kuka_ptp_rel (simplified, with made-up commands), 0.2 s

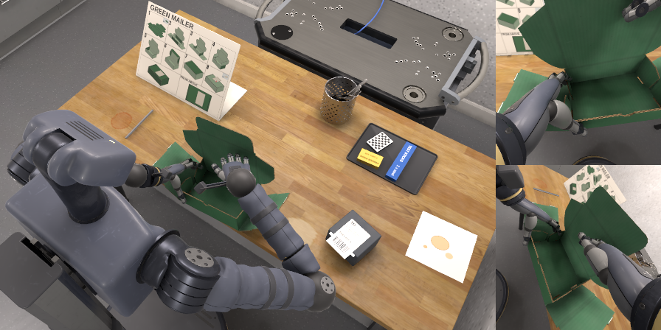R joints 44 41 -57 132 45 -78 29, 409 -62 932, 0 -1 -100, 70 72 0, 28, tips 55 104 74, 27 140 101, 4 153 102, -17 145 97, -40 123 85. L joints 14 49 -62 129 -2 -59 106, 387 90 805, 10 -55 -83, -96 -27 6, 96, tips 4 -3 125, 22 -131 106, 3 -130 108, -12 -131 105, -31 -125 83. Torso joints 707. Base. Camera -102 -491 2063, 45 32 -83, 59 -81 0

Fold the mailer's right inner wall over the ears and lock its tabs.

R: PTP_REL {A1 1.60, A2 -1.63, A3 0.29, A4 -4.62, A5 1.49, A6 1.05, A7 -2.61}
L: PTP_REL {A1 -0.03, A2 0.14, A3 0.05, A4 -0.01, A5 0.05, A6 0.17, A7 0.05}
